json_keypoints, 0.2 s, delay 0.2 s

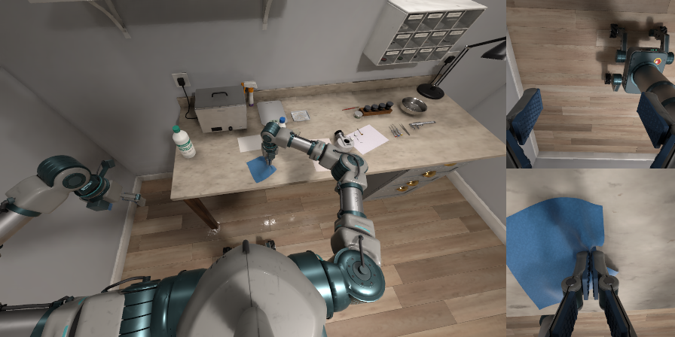R 541 -158 936, 0 -4 -100, 2 -100 5, 2. L 316 384 1117, 0 0 -100, 0 -100 0, 96. Base. Camera 71 -9 1667, 51 -7 -86, -14 -99 0
{"right": {"points": [540.3, -152.4, 1055.4, 540.5, -147.0, 935.0, 541.0, -168.6, 936.0]}, "left": {"points": [315.9, 384.4, 1236.6, 315.8, 326.4, 1116.6, 315.6, 442.4, 1116.6]}, "base": [0.0, 0.0, 0.000]}

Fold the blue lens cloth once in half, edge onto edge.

{"right": {"points": [538.1, -93.6, 1073.4, 540.0, -126.0, 957.4, 540.4, -144.8, 964.4]}, "left": {"points": [316.3, 386.0, 1235.9, 316.2, 327.7, 1116.1, 315.9, 443.7, 1115.8]}, "base": [-0.1, 0.2, -0.001]}
